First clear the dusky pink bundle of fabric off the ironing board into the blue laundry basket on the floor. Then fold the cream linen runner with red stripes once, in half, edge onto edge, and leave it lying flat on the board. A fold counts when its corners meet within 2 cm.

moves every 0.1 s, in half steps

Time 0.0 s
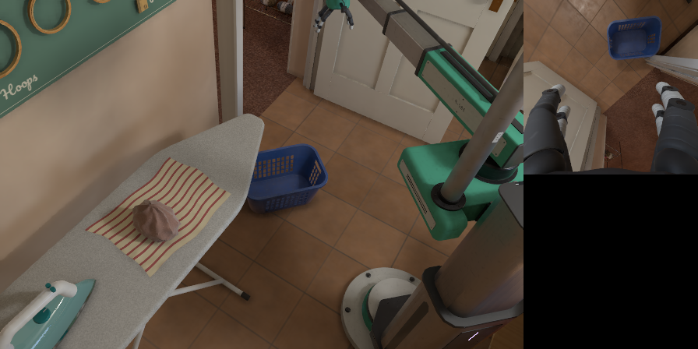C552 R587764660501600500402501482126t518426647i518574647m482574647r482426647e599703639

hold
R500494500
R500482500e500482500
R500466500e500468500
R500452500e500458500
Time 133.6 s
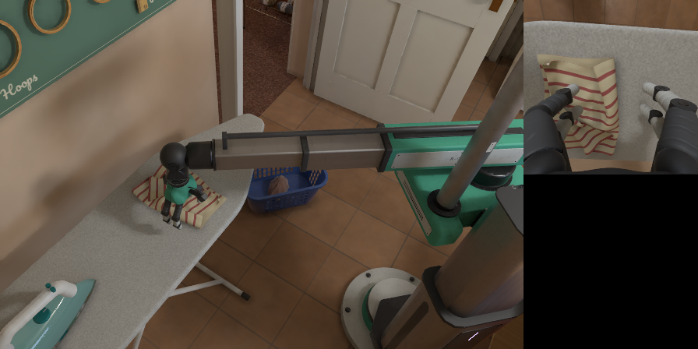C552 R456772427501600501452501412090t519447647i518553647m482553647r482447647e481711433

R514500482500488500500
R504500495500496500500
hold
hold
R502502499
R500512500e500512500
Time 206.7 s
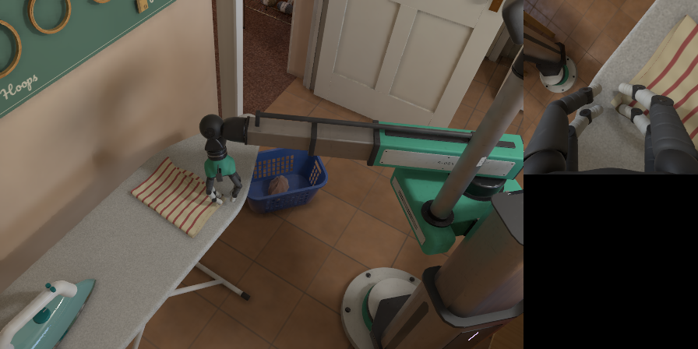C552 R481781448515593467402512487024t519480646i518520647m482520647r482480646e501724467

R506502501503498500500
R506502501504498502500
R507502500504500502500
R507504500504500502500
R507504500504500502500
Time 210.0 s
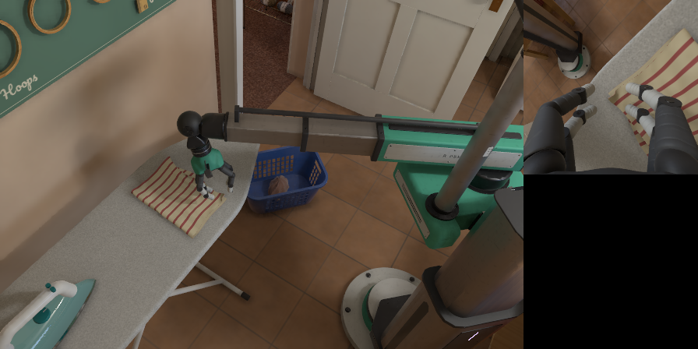C552 R477772448531593479407525473044t519470647i518530647m482530646r482470646e487715462

R489500498500506500500t500496500i500505500m500504500r500496500
R478500497497514502500t500487500i500513500m500512500r500487500
R469500495495520504500t500479500i500521500m500520500r500480500
R466500495495522504500t500475500i500526500m500526500r500474500
R464500495495524506500t500476500i500528499m500528500r500472500
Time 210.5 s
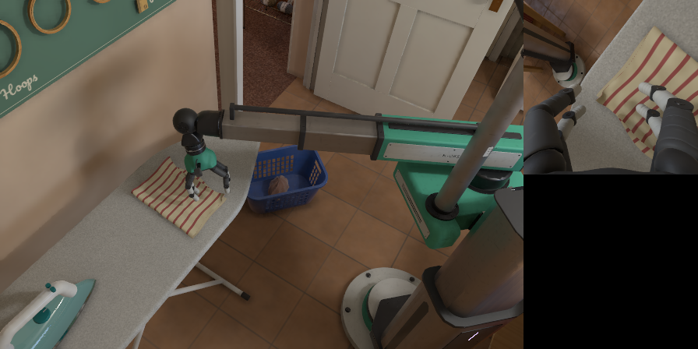C552 R469772448525593471403522488091t519446647i518553647m482552647r482448647e483715465

R462500493495526506500t500475499i500528498m500528498r500472499
R460500492495528506500t500484499i500519498m500519498
R457500492493530508500t500491500
R458498494494530509500t500494499
R458498494496530508500t500496499m500501500
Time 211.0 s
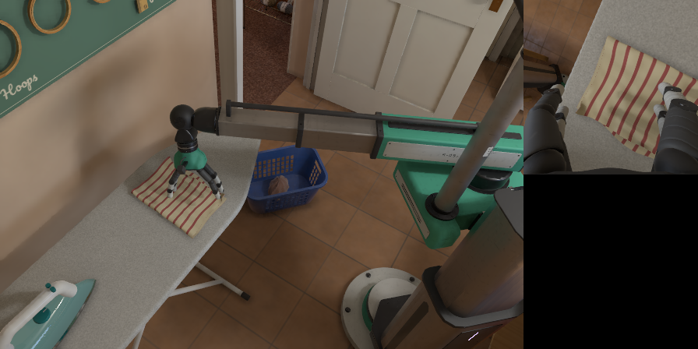C552 R457771446509592462402515514126t519424646i518576645m482576645r482424646e481715468

R455498493496532508500t500499499
R455498493496532511500
R458496494497530510500
R460496492497528510500
R460496492497528510500
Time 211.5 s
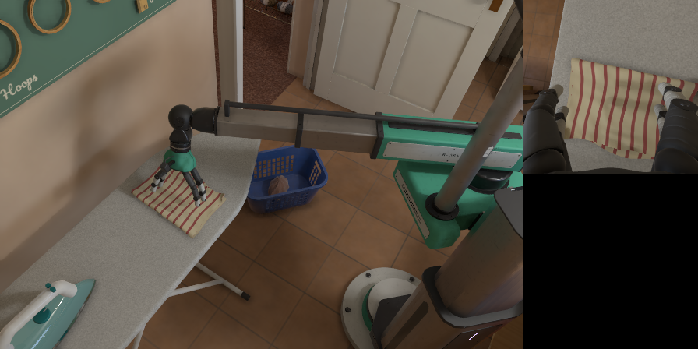C552 R444770445489591459409508542126t519424645i518576645m482576645r482424646e480715468

R462496493499526508500
R465496493502524509500
R466496495502522509500
R472496496500518507500
R479498495499516506500
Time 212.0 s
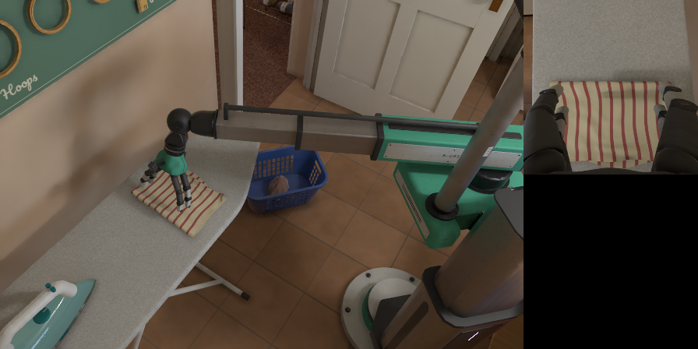C552 R435769445475589463420502560126t519424645i518576645m482576645r482424646e479715464

R488498497
hold
hold
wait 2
R500510500e503510500
R500526500e503528500
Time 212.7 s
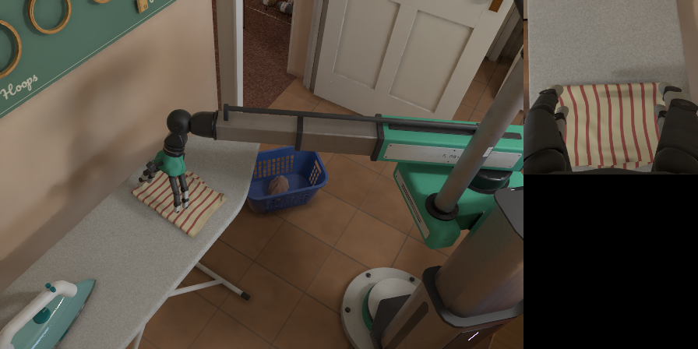C552 R434769445473589463421502561126t519424645i518576645m482576645r482424646e479716464

R500542500e499538498
R500550500e499544498
R500548500e499544498
R500538500e501540502
R500522500
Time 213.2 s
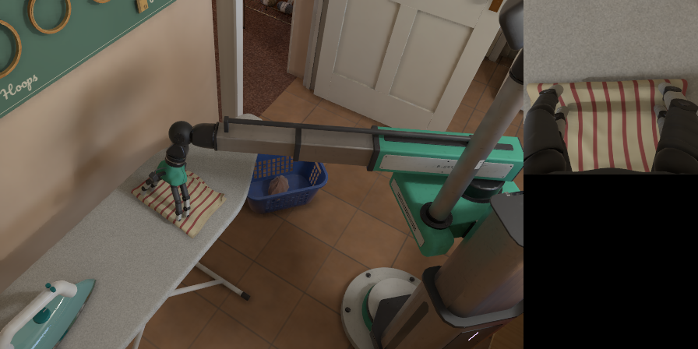C552 R434781444473589463421502561126t519424645i518576645m482576645r482424646e479727464

hold
hold
hold
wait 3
R499500498
R499500496m500499501
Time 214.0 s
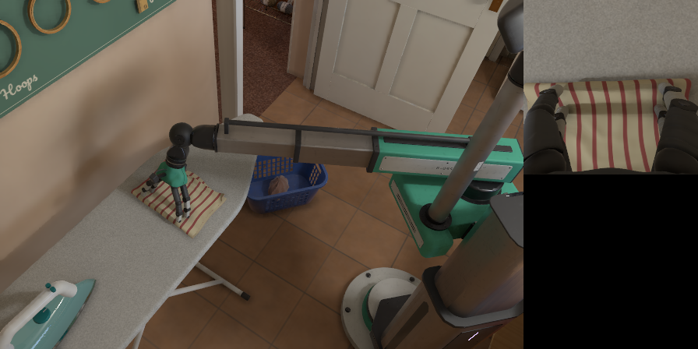C552 R434782444473589463421502561126t519424645i518576645m482576645r482424646e479728464

R498500494
R497500492
R497500492r500501500
R498500494m500498501
R498500494500498500500m500497501
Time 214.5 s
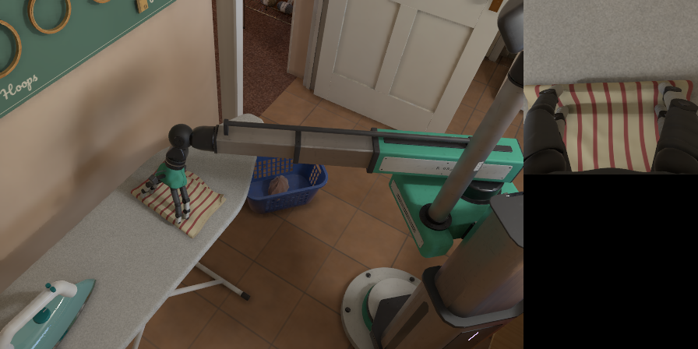C552 R434782443473589463421502561126t519424645i518576645m482577645r482424645e479728462

R500500493r500501500
hold
hold
Rm500496501
hold
hold
R500500497
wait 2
Rr500499500
hold
R500496497
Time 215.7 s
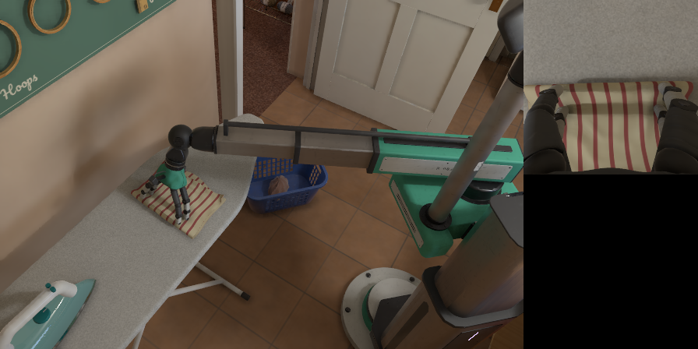C552 R434782442474589463420502561126t519424645i518576645m482576645r482424645e479728462

R500486497m500497502e502486499
R499470498e500472500
R500456500m500501500e501460502
R500446500m500502499e504456505
R500442500e506456505
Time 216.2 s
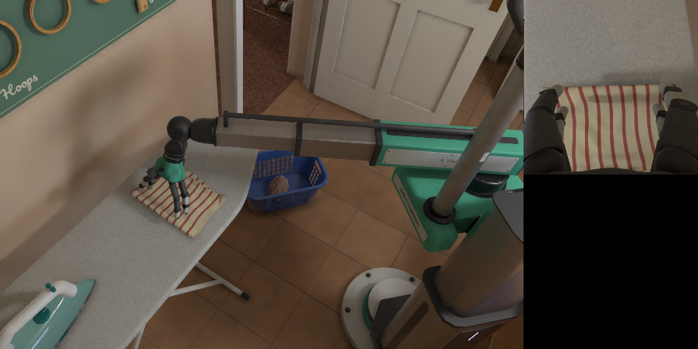C552 R434772442473588462421502561126t519424645i518576645m482575646r482423645e479720462

R500446500e504458505
R500446500e501458502
R500448500e501458502
R500450500e500458500
R500456500e498458497
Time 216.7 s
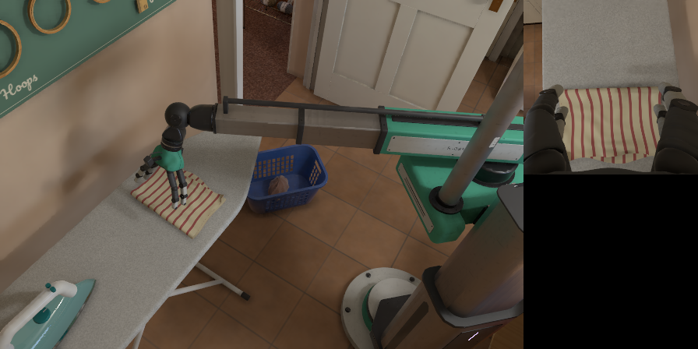C552 R434759442473588462421502561126t519424645i518576645m482576646r482423645e479707462

R500470500e496468495
hold
hold
hold
hold
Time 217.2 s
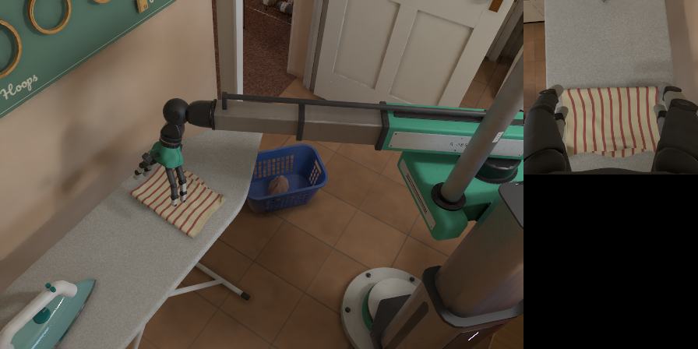C552 R434757442474589463421502561126t519424645i518576645m482576646r482423645e479703462

R510500513498500501500
R517498527
R525498537498500501500
R527498540498498501500
R530498545497498502500
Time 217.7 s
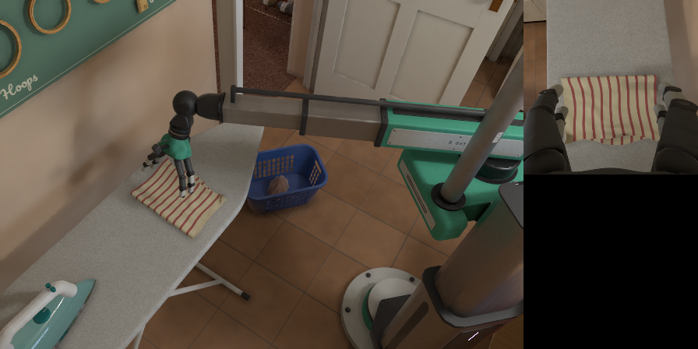C552 R439757449473588462420502560126t519424645i518576645m482576646r482423645e484703469

R534496549
R538496551497498502500
R538496554497498502500
R539496556
R540496555497500502500
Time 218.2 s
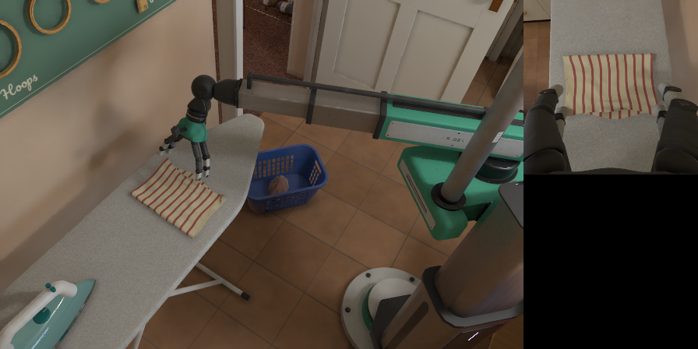C552 R450755466471586459420502559126t519424645i518576645m482576646r482423645e495703483

R536496553497498502500
R535498554498498501500
R534496552498498501500
R534496552498498501500
R532498551498500501500
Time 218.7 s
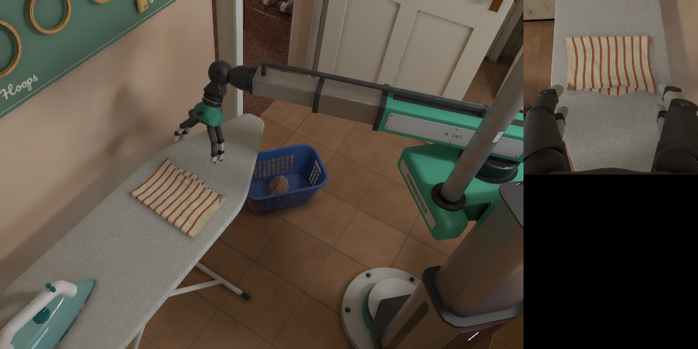C552 R460754480470585456418501558126t519424645i518576645m482576646r482423645e505703497

R531498542497500502500
R527498537
R520498530
R510500517
R504500505
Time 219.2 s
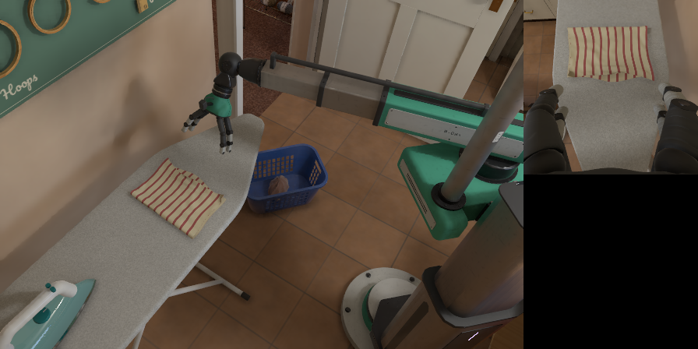C552 R465753488469584455419501558126t519424645i518576645m482576646r482423645e511703506

hold
hold
hold
hold
hold
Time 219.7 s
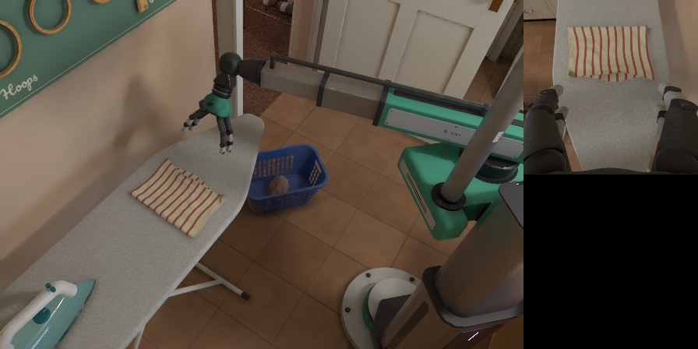C552 R465753488470584455419501558126t519424645i518576645m482576646r482423645e511703506

hold
hold
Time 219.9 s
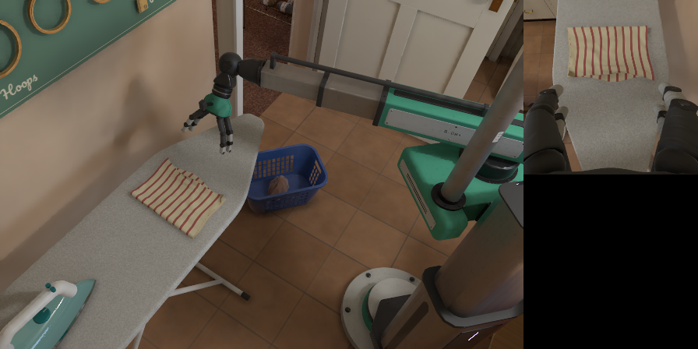C552 R465753488470584455419501558126t519424645i518576645m482576646r482423645e511703506

hold
hold
hold
hold
hold
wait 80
done
